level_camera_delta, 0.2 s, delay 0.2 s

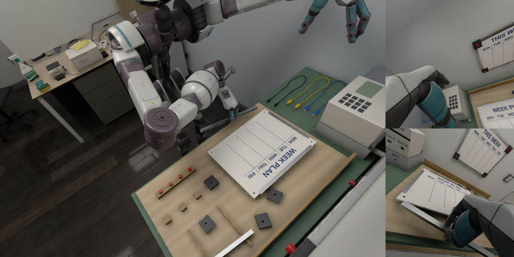R 59 816 743, 2 100 -3, 33 -3 -94, 10, tips 21 42 153, 31 72 155, 6 73 154. L 357 372 641, 0 100 0, -78 0 62, 119, tips 22 14 152, 30 -130 154, 6 -130 154. Base. Camera 891, -13 76 64, 98 18 0

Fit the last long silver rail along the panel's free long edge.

R500513499500500500490t502515495i499491496m500495498 L500500500 B500500500
